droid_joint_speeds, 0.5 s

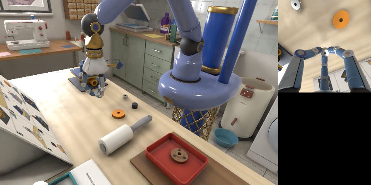R joints 8 31 -5 99 3 50 -42, 527 -92 78, 0 0 -100, 88 47 0, 19, tips 0 -17 146, 15 10 146, -14 8 146. Torso joints 560. Base. Camera 801 448 410, -60 -64 -48, -75 65 6

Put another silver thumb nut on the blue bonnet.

[0.28, -0.07, -0.02, -0.23, 0.00, 0.30, -0.36, 0.97, 0.000, 0.000, 0.000, 0.000, -0.002, 0.000, 0.000, 0.000, 0.000, 0.000, 0.000, 0.000, 0.000]
